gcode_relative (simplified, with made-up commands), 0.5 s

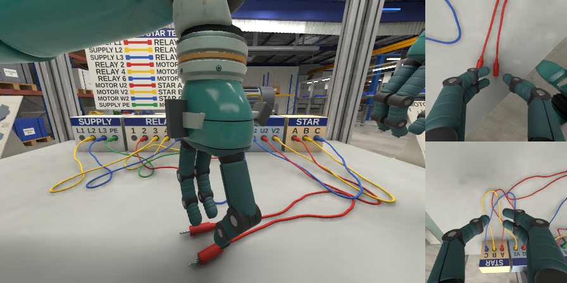R 441 -311 148, 23 0 -97, 1 100 0, 22, tips 0 -20 146, 12 19 147, -12 19 147. L 344 1 53, 0 0 -100, -85 -53 0, 22, tips 0 20 145, 12 -19 147, -12 -19 147. Base. Head 0 15. Camera 199 0 184, 97 0 -26, 0 -100 0

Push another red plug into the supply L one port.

T1 G91 G1 X0.0 Y0.0 Z0.0 A0.0 B0.0 C0.0 S22.3
T2 G91 G1 X0.1 Y-1.2 Z-32.4 A0.0 B0.0 C0.5 S22.5
